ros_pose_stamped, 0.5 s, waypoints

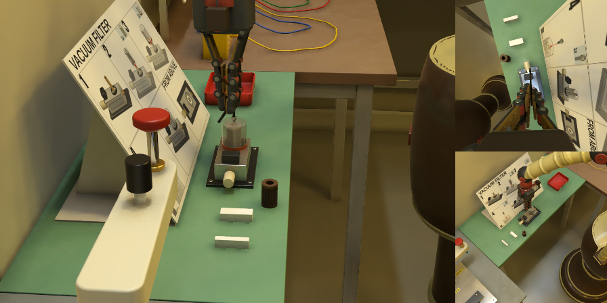R 472 359 137, -5 4 -100, 100 7 -4, 3. Camera 76 1458 616, 31 -84 -44, -94 -33 -1
pose: {position: {x: 0.4717, y: 0.3590, z: 0.1371}, orientation: {x: -0.680, y: -0.732, z: 0.001, w: 0.031}}
gripper: {position: 0.0029}

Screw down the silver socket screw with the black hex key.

pose: {position: {x: 0.4858, y: 0.3572, z: 0.1356}, orientation: {x: -0.812, y: -0.583, z: -0.006, w: 0.028}}
gripper: {position: 0.0000}
